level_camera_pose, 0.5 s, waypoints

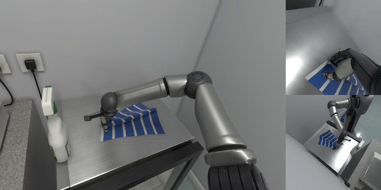R -97 529 453, 8 98 -18, -37 20 91, 41, tips 13 12 104, 18 67 105, 3 66 105, -10 65 102. Camera 1433, 9 58 81, 99 -15 0
R476632363508598482463520591041t500500500i500500500m500500500r500500500

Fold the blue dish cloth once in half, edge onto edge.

R477632347508598482463520591040t500501500m500501500r500501500
